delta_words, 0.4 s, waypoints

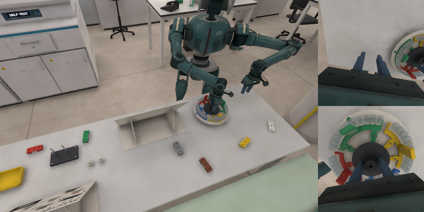R 375 868 742, 0 100 0, 10 0 -99, 45. L 597 787 816, 0 100 0, -95 0 -33, 34. Base. Camera 937, 0 76 65, 100 -1 0

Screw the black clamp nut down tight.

R left 1 up 1 near 2 ccw 51 L left 1 tipaway 0 B500500500
